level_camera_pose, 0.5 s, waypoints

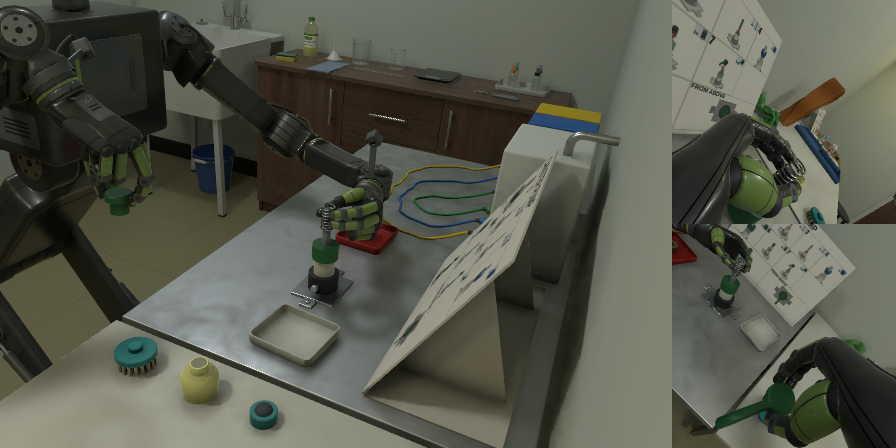R -276 338 716, -1 100 1, 98 1 -20, 31, tips 15 23 124, 24 67 126, 6 69 125, -10 43 56, -22 42 51. L 19 418 844, -79 0 -62, -62 6 78, 18, tips 15 -30 124, 24 -63 125, 7 -62 126, -10 -41 58, -22 -41 52. Base. Camera 563, 3 46 89, 100 -7 0
R431585429499600501598501480031t500500500i500500500m500500500r500500500l500500500 L505605461421500438438506578018t500500500i500500500m500500500r500500500l500500500 B500500500

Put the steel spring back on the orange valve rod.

R431585429499600501598501480016t502518496i498490497m500491497 L505610461421500438438506578003t500493498i500502499m499504499l501501500
